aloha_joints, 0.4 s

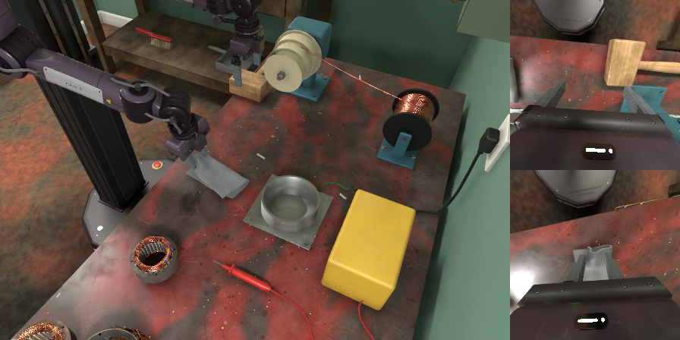R joints -8 -3 -11 85 -18 -74 34, 384 -72 36, 2 18 -98, 11 98 18, 36. L joints -12 1 -3 106 6 -94 -3, 388 216 135, 0 0 -100, 0 100 0, 110. Torso joints 886. Camera 830 -595 762, -30 58 -76, 89 46 -1
[-0.213, 0.021, -0.061, 1.856, 0.112, -1.642, -0.048, 1.00, -0.146, -0.060, -0.194, 1.483, -0.310, -1.283, 0.589, 0.33, 0.886]

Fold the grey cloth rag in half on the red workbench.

[-0.213, 0.021, -0.061, 1.856, 0.112, -1.642, -0.048, 1.00, -0.146, -0.060, -0.193, 1.484, -0.311, -1.284, 0.588, 0.51, 0.886]
